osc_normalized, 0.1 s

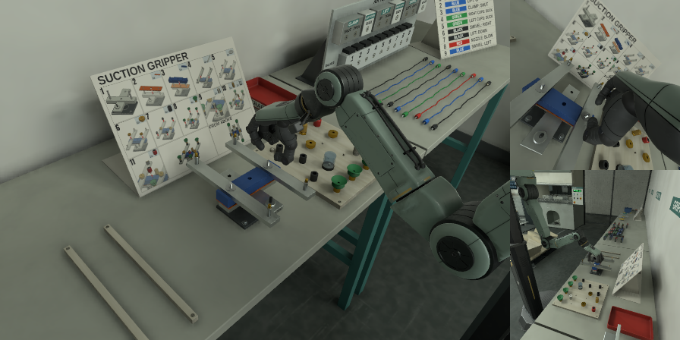R 273 -541 112, 1 -5 -100, 41 -91 5, 19, tips 22 28 129, 23 81 131, 8 52 89, -13 48 79. Base. Camera 611 142 669, -32 -71 -62, -93 36 6

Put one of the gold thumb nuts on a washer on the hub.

[0.000, 0.000, 0.003, 0.000, 0.000, 0.000, 0.71, 0.000, 0.000, 0.000, 0.000, 0.000, 0.000, 0.000, 0.000, 0.000, 0.000, 0.000, 0.000, 0.000, 0.000, 0.000]
